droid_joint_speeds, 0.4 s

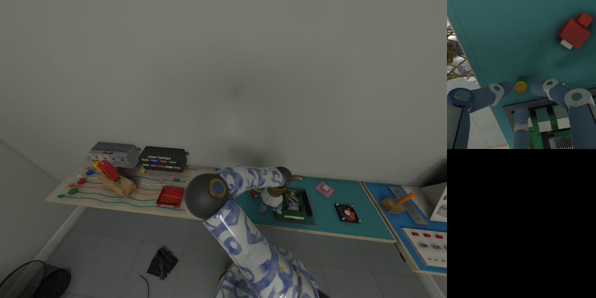R joints -81 60 -75 129 73 61 -15, 383 128 47, -1 0 -100, 90 -43 -1, 26, tips 0 -21 146, 19 11 147, -18 10 147. Torso joints 579. Base. Head 25 45. Camera 14 186 754, 64 30 -71, 42 -91 0

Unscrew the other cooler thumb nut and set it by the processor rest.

[0.21, 0.16, -0.29, -0.22, -0.08, 0.37, 1.67, 0.81, 0.000, 0.000, 0.000, 0.000, 0.000, 0.000, 0.000, 0.000, 0.000, 0.003, 0.000, 0.000, 0.000, 0.00, 0.00]
